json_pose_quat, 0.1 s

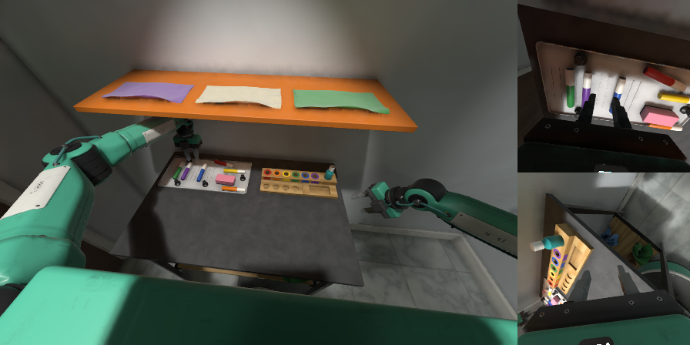R 514 -342 95, 35 35 -87, -62 -61 -50, 50. L 704 387 81, -17 -1 -99, -1 -100 1, 31. Base. Head 6 49. Camera 133 7 669, 65 7 -75, 10 -100 0
{"right": {"position": [0.514, -0.342, 0.095], "rotation": [0.237, -0.892, 0.373, -0.097], "gripper": 0.050}, "left": {"position": [0.704, 0.387, 0.081], "rotation": [0.004, 0.997, -0.007, -0.083], "gripper": 0.031}, "base": [0.000, 0.000, 0.000], "head": [0.100, 0.849]}

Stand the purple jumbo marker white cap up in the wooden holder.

{"right": {"position": [0.513, -0.342, 0.095]}, "left": {"position": [0.705, 0.417, 0.070], "rotation": [0.000, 0.996, -0.004, -0.086]}}
